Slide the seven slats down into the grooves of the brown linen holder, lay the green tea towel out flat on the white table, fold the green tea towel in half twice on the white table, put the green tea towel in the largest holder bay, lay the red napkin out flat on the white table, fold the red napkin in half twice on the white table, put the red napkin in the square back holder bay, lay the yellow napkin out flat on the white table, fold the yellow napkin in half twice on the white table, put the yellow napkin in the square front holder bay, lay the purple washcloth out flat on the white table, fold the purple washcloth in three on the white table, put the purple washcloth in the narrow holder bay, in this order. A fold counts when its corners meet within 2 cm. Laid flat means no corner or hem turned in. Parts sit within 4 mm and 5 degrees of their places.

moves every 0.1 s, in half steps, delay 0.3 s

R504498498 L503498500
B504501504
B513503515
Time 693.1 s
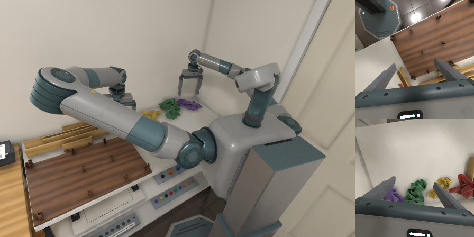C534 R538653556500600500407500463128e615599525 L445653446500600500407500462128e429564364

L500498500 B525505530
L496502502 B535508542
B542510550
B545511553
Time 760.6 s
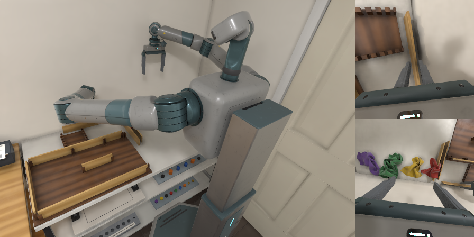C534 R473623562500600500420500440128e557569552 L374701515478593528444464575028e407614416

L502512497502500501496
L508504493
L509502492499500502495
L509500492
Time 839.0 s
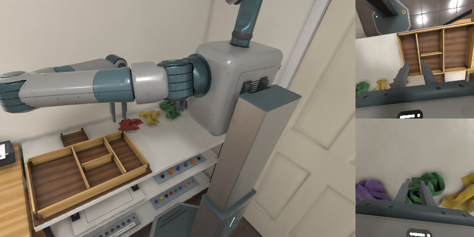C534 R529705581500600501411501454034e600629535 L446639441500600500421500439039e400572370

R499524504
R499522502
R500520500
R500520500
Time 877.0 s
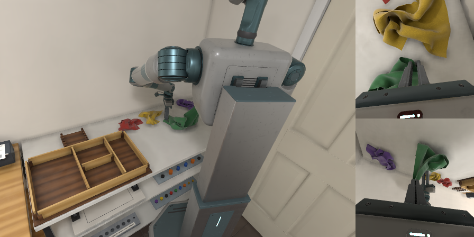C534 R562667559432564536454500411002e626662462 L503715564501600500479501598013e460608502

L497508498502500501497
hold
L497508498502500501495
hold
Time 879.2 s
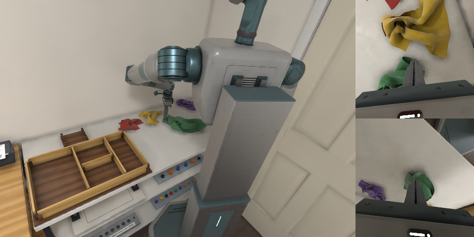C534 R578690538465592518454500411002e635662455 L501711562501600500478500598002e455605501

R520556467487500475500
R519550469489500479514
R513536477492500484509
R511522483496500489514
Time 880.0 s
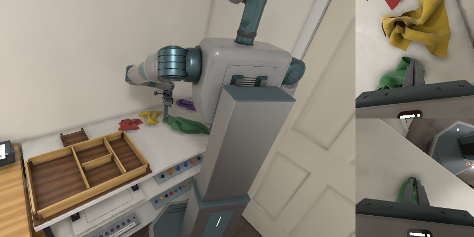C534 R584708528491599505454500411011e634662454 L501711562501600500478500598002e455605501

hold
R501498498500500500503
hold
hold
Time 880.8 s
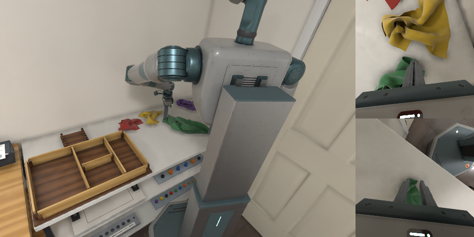C534 R585708528492600504454500411034e634662455 L501711562501600500478500598002e455605501

R503500500
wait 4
R501488498
R501474498
R500454500
R499438504
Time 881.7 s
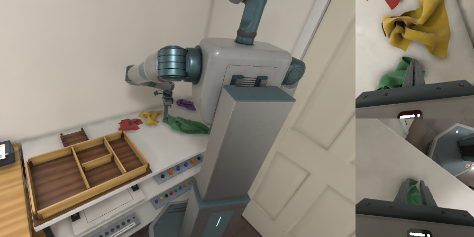C534 R585709528492600504454500411034e634662455 L501711562501600500478500598002e455605501

R497428508500498500500
R491428516500494500500e518488572
R477440527498486499500e532478600
R463456542498476496500e531468621
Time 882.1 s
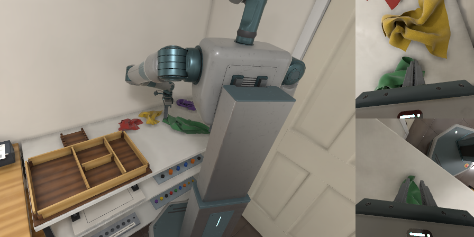C534 R585702528492600505454500411034e633662457 L501711562501600500478500598002e455605501

R446474557498468496500e516458633
R436484567498462496500e507450639
R430490572498458496500e499440643
R429492574498456496500e492432642
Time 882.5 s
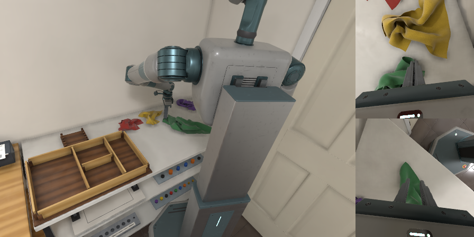C534 R582692532493600504460501408034e637659470 L501711562501600500478500598002e455605501

R427492575500456497500e483426638
R429492577500456497500e468428621
R429492577500456497500
R429492574500458497500
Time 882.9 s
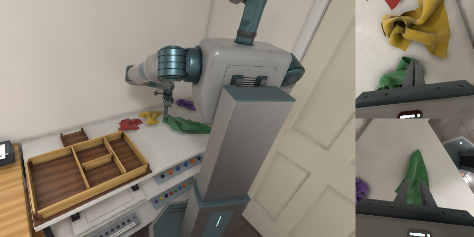C534 R572690543495600502479501402034e637650494 L501711562501600500478500598002e455605501

R435498566500462497500
R441508558501470498500
R453522542501480498500
R464534530
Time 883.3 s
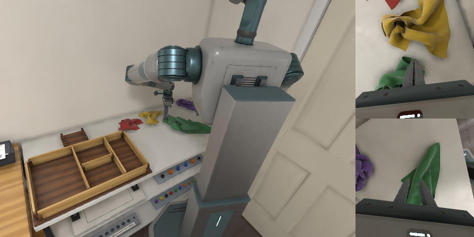C534 R559690556498600500505500400034e629639512 L501711562501600500478500598002e454605500

R473540519502494501500
R481542515
R484534511
R488524509
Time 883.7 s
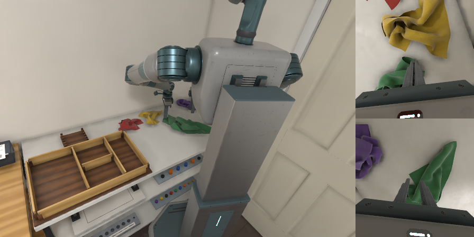C534 R549693565500600499522499402034e619634518 L501711562501600500478500598002e454605500

hold
R497504500
hold
hold
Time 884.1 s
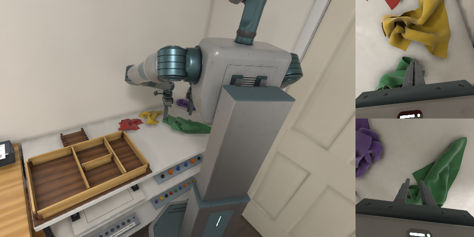C534 R546699568500600499523499403034e615634518 L501711562501600500478500598002e454605500

hold
R504508498
R510518497
R514530498
R517536498
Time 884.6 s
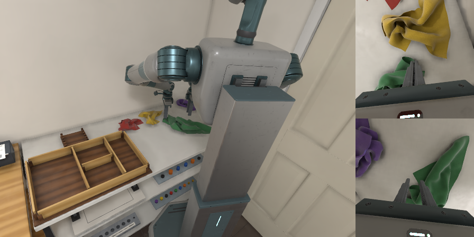C534 R545700568499600500523500403034e615634518 L501711562501600500478500598002e454605500

R518540496
R516540495
R512536497
R508532499
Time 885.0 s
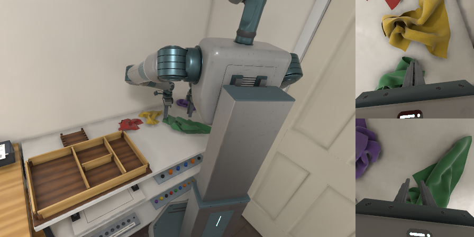C534 R547704568499600500523500403034e615635517 L501711562501600500478500598002e454605500

R506526499
R504524498
R501518498
R500516497
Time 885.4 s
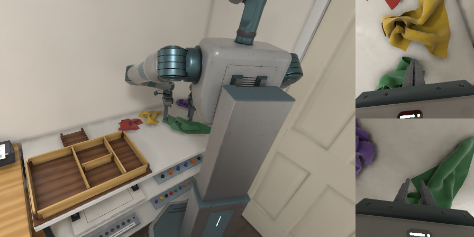C534 R549711568499600500523500403034e616637515 L501711562501600500478500598002e454605500

hold
hold
hold
R500504497500500500496
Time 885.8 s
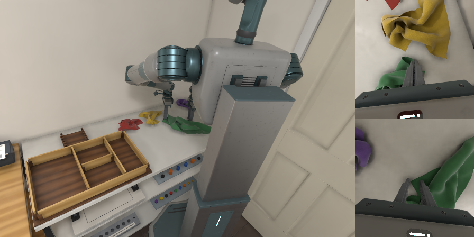C534 R549715568499600500523500403034e615637514 L501711562501600500478500598002e454605500

hold
hold
R501502498502502501497
hold
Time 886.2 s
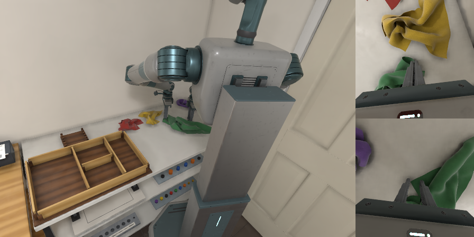C534 R549715568500600499523500403030e615637515 L501711562501600500478500598002e455605500

hold
hold
R501504498500500500497
hold
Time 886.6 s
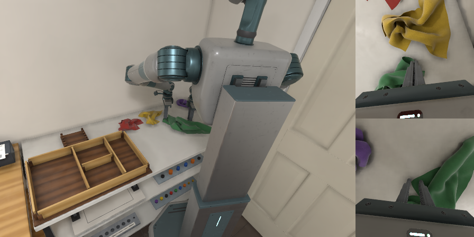C534 R549715568500600500523500403027e615637514 L501711562501600500478500598002e455605500

R501504498502500501495
hold
R501504498502500501497
hold
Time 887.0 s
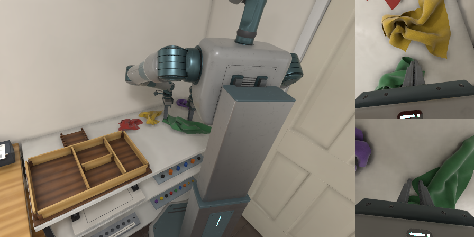C534 R549715568500600499523499403020e615637515 L501711562501600500478500598002e455605500

R501504498500500500497
hold
R501504498500500500495
hold
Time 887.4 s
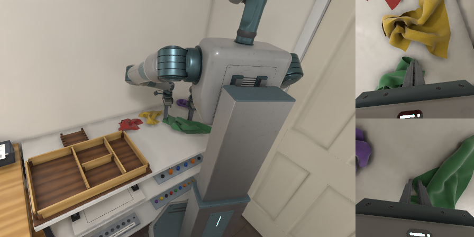C534 R549715568499600500522500403017e615637514 L501711562501600500478500598002e455605500

R501504498502500501497
hold
R502504497500500500497
hold
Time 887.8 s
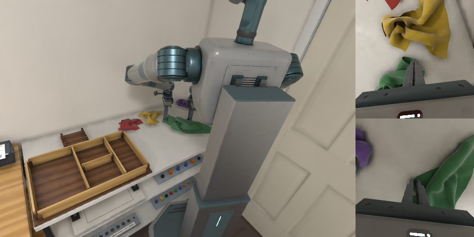C534 R549715568499600500522500403005e615637514 L501711562501600500478500598002e455605501

hold
hold
hold
hold
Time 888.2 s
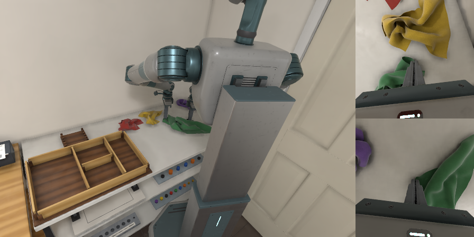C534 R549715568499600500523500403002e615637514 L501711562501600500478500598002e455605500

R502494497 L499490494
R502484497 L500482490
R503466500 L498466483
R503446500 L497454478
R504434501 L496444472
R506428499502500501500 L497440468
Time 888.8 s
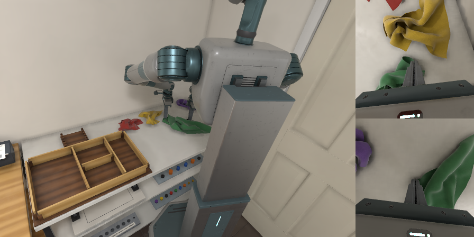C534 R549714568499600500523500403002e616637514 L501710561501600501478500598002e453605500

R506428502503498502500 L492438464500498500500e459466491
R505432504505496506500 L488440460500494497500e452464484
R502436507507494510500 L481442453501490496500
R500442507512492514500 L473444447500486493500
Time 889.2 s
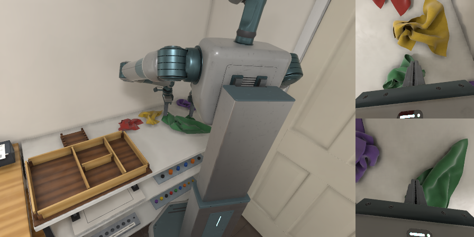C534 R550703568499600500523501403002e618636516 L500701557501600501478499598002e447601499

R500444507513492515500 L467446442502484491500
R500444507515490517500 L463448439503484490500
R498444509515490519500 L463448439503484490500
R500444510515490519500 L463446439504484491500
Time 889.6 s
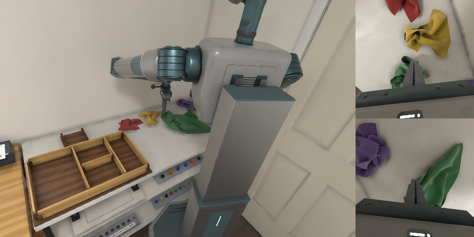C534 R550694570494600504525506403002e623635517 L497692550502600502473499596002e437595494

R501446508515490519500 L463446439503484492500
R501444508515490519500 L463446439503482492500
R500444507517490518500 L465448440502482491500
R498444509517490518500 L465448440503484490500
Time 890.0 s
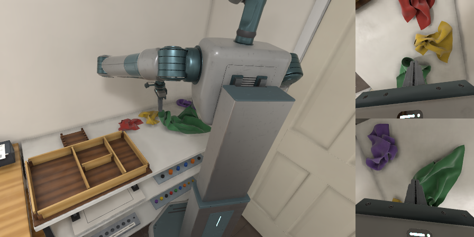C534 R549683572482597513530518406002e631635517 L490682539508599506463498593002e425591483

R500442507517490518500 L466448439503484490500
R500442507515492519500 L466446439503484490500
R501442506515490519500 L465446440504482491500
R501442506515490519500 L465446440504484491500
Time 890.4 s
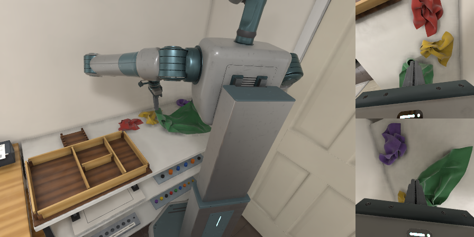C534 R549674573471593521533530410002e638634516 L484674529513599509454498589002e414586471

R500444507515490519500 L467448442503484492500
R501448506515492517500 L468452446502484491500
R501458506512494514500 L476462456500488493500
R502468504508496509500 L483472467501490496500
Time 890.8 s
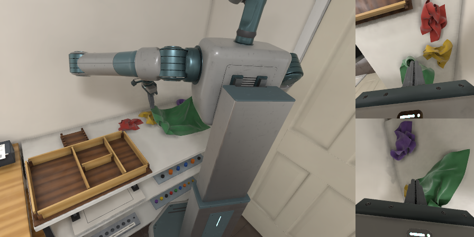C534 R549665575460587527534542415002e644634514 L478665520517598513445498584002e406581457

R503482502505496506500 L492482481
R502490501
L501496496500500500500
hold
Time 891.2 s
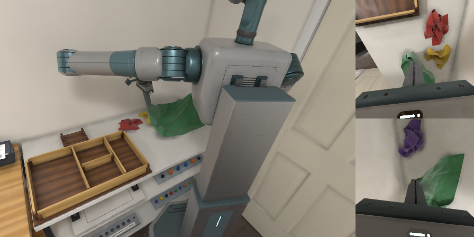C534 R549658575453583531533549419002e649633513 L474659513519597515440499580002e401576445

hold
hold
hold
hold
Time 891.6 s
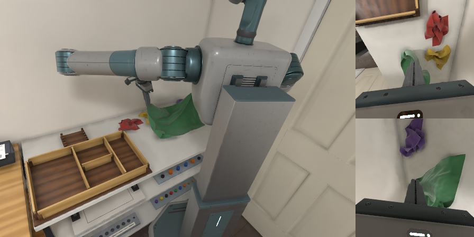C534 R549657576451582531533550420002e650633513 L473658512520597515439500579002e400576443

R504498498
L504498498
hold
L504498498
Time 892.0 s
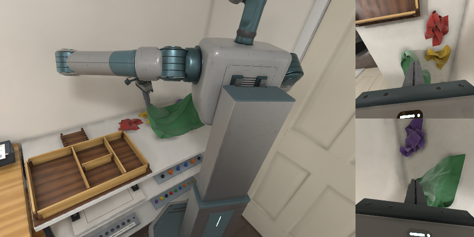C534 R549657576451582531533550420002e650633513 L473658512520597516439500579002e400576443

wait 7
Re490508497
Re473524487
Re450544470 Le499494504
Re433554459 L501498498
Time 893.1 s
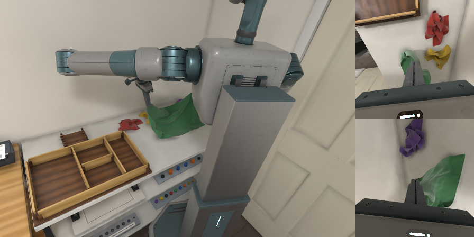C534 R549657576451582531533550420002e650633513 L474658512520597515439500579002e400576443

R501498498e422556453
Re415552453
Re410548454
Re407542454
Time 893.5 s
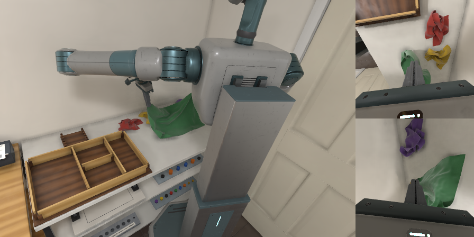C534 R549657576451581531533550420002e644639509 L474658512520597516439500579002e400575443

Re403536456
R504498498501502498500e400530456
Re398522460
Re396516461
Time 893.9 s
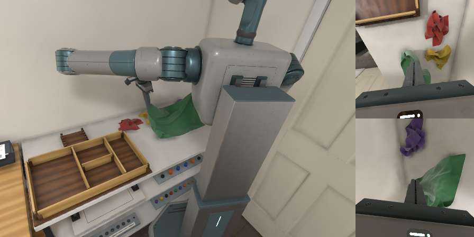C534 R549657576451581531533550420002e630647500 L473658512520597515439500579002e400575444

R501500498e415508470
R501500498e447502484
hold
hold
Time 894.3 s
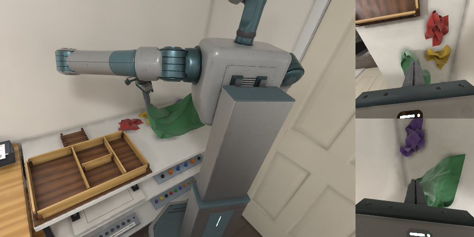C534 R549657576451581531533550420002e614652493 L474658512520597515439500579002e400575444

hold
hold
hold
R503490500503500502500 L498490496
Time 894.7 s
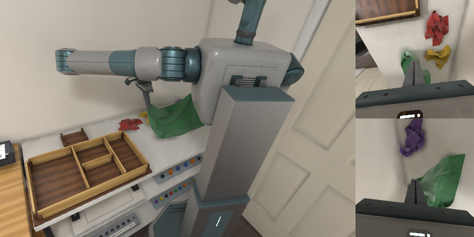C534 R549657576452582531533550420002e607652490 L473658512520597515439500579002e400575444

R503480500506500502500 L494480495
R506466502512498504500 L486464495499500502500
R508454503518498506500 L480452493498500503500
R509444504522498507500 L477442490
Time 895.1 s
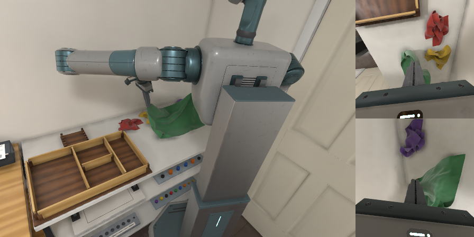C534 R549657576451581532533551420002e607652490 L473658512520597516439500579002e400575444

R509438504524498508500e506504495 L474436491496500505500
R509434504525498507500e505502496 L473434489496500505500
R509432504525498507500e507502498 L473432489496500505500
R508432506525496507500e510500500 L473432489496498505500
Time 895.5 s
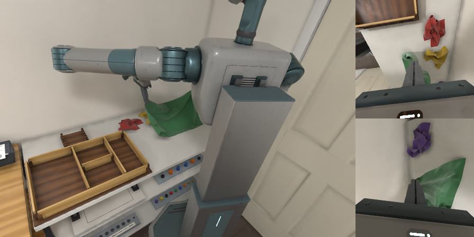C534 R550649577449576539532560426002e609653490 L470650511519597515439500579002e399571441

R509434504527496508500e510502500 L473432489
R509434504524498508500e510502500 L473436489496500505500
R509438504524498508500e508502499 L474438491
R508448503518498506500 L480450493498500503500
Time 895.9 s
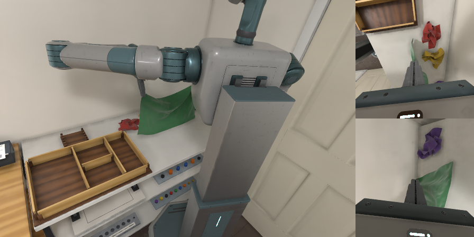C534 R551640578446569548531569435002e610653489 L465640509516598513439499579002e398566437

R506464502515498504500 L488464493
R506478499 L494478495
L500488497499500502500
R502496497502500501500
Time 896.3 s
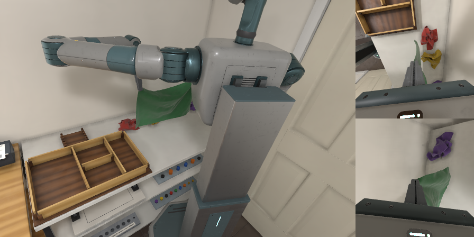C534 R552629578442559556528579446002e612654489 L460630508514598512439500579002e397562434

hold
hold
hold
hold
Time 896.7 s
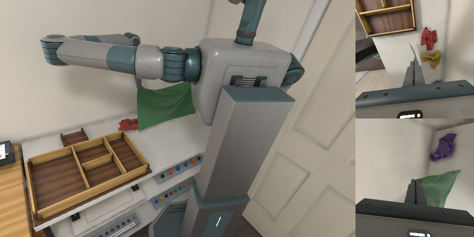C534 R552627579441557557528581448002e613654489 L460628508514598511439500579002e397561434

hold
L501498498
hold
hold
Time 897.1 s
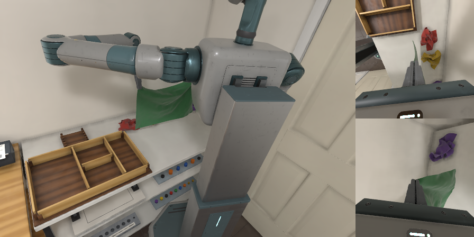C534 R552627579441557557528581448002e613654489 L460628508514598511439500579002e397561434

hold
hold
hold
hold
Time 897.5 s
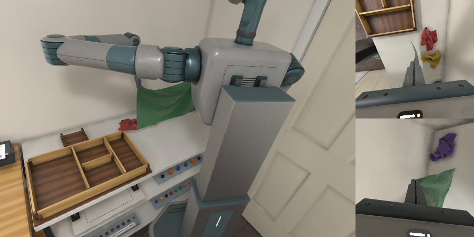C534 R552627579441557557528581448002e613654489 L459628508514598511439500579002e397561434

hold
hold
hold
hold
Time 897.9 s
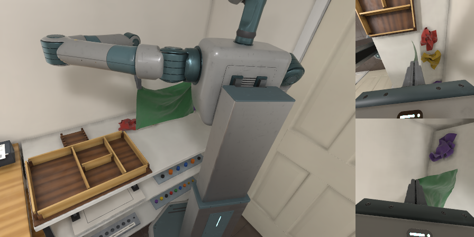C534 R552627579441557557528581448002e613654489 L459628508514598511439500579002e397561434

hold
hold
hold
hold
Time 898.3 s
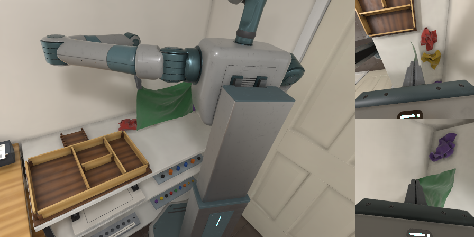C534 R552627579441557557528581448002e613654489 L459628508514598511439500579002e397561434

hold
hold
hold
hold
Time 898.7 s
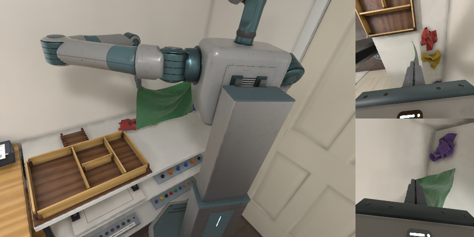C534 R552627579441557557528581448002e613654489 L459628508514598511439500579002e397561434

hold
hold
hold
hold
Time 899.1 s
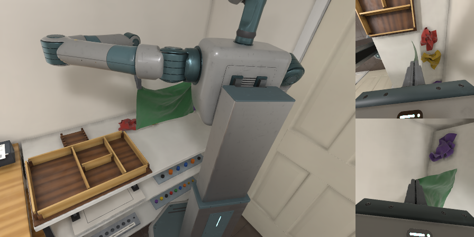C534 R552627579441557557528581448002e613654489 L459628508514598511439500579002e397561434

hold
hold
hold
hold
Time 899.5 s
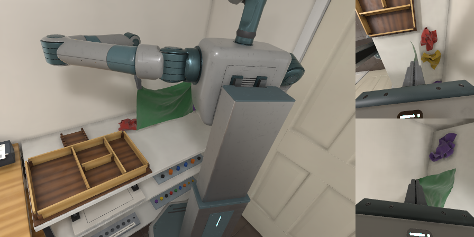C534 R552627579441557557528581448002e613654489 L459628508514598511439500579002e397561434

hold
hold
hold
hold
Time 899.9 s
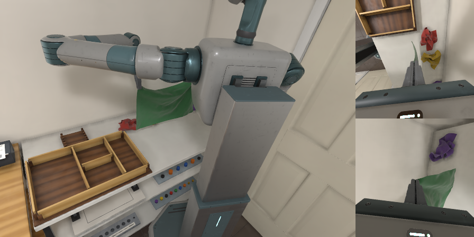C534 R552627579441557557528581448002e613654489 L459628508514598511439500579002e397561434

R503496500
R499498504 L499498504
R494498511 L494498511
R486498522 L486498522
R479498531 L480498530
R474498538 L474498538
R472500539e473484525 L471498541
